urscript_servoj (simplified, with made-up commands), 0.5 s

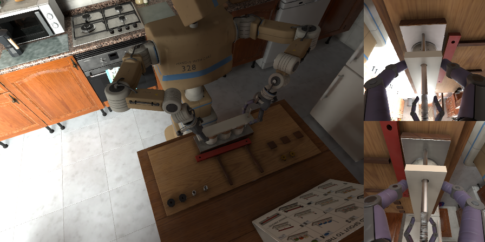R joints 102 32 -97 102 -63 16 -15, 400 -109 122, 0 42 -91, -100 -1 0, 52, tips 0 -34 146, 0 34 146. L joints 101 35 -96 103 -64 17 -17, 400 128 122, 0 -42 -91, 100 0 0, 52, tips 0 34 146, 0 -35 146. Torso joints 526. Base. Camera 860 -330 963, -55 14 -82, 35 94 -7
right: servoj([1.7768, 0.5536, -1.6890, 1.7866, -1.0910, 0.2808, -0.2560])
right: rq_move(150)
right: set_thumb([0.000, -0.034, 0.146])
right: set_index([0.000, 0.034, 0.146])
left: servoj([1.7701, 0.6081, -1.6773, 1.8006, -1.1107, 0.2897, -0.2922])
left: rq_move(150)
left: set_thumb([0.000, 0.034, 0.146])
left: set_index([0.000, -0.035, 0.146])
set_torso([0.526])
set_base([0.000, 0.000, 0.0000])

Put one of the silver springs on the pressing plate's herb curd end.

right: servoj([1.7753, 0.5537, -1.6893, 1.7876, -1.0897, 0.2785, -0.2562])
right: rq_move(117)
right: set_thumb([0.000, -0.043, 0.146])
right: set_index([0.000, 0.042, 0.146])
left: servoj([1.7698, 0.6091, -1.6771, 1.8029, -1.1104, 0.2880, -0.2910])
left: rq_move(117)
left: set_thumb([0.000, 0.043, 0.146])
left: set_index([0.000, -0.043, 0.146])
set_base([0.000, 0.000, 0.0001])
